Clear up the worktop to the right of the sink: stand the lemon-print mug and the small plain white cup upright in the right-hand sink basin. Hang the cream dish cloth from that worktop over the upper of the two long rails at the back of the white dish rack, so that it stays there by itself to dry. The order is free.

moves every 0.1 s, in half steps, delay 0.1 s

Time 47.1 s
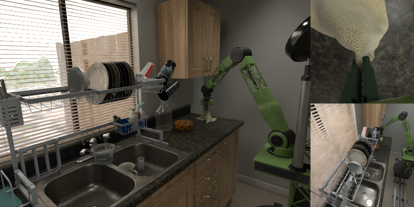C511 R623621728498600505588504454005e673483651

R487428425505484505500
R487428427505484505500
R485424428507484505500
R487422427507484505500
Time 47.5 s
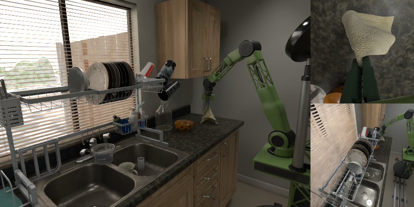C511 R620605712493599510593510465005e681473631

R486420431505484505500
R487418437505484505500
R486414440507486505500
R486412440507486505500
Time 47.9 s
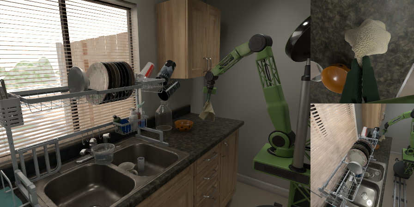C511 R617586697488598514596515476005e691467613

R484412444507484505500
R487410446507484505500
R486410444505484505500
R486410444505484505500
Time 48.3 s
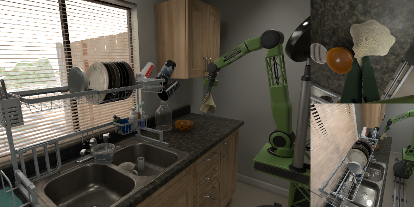C511 R614566684483597517597519488005e702463598

R485410446507484505500
R484410444507484505500
R484410444506482507500
R487412446506482507500
